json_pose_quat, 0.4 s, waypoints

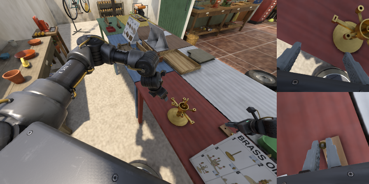R 579 -406 83, 39 31 -86, 63 -78 0, 14. L 548 45 213, 42 -25 -87, -51 -86 0, 84. Base. Camera 123 27 698, 62 24 -75, 36 -93 0
{"right": {"position": [0.579, -0.406, 0.083], "rotation": [0.085, -0.911, -0.321, -0.246], "gripper": 0.014}, "left": {"position": [0.548, 0.045, 0.213], "rotation": [0.067, 0.933, -0.258, 0.244], "gripper": 0.084}, "base": [0.000, 0.000, 0.000]}

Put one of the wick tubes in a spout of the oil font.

{"right": {"position": [0.563, -0.257, 0.160], "rotation": [0.118, -0.862, -0.435, -0.232], "gripper": 0.000}}
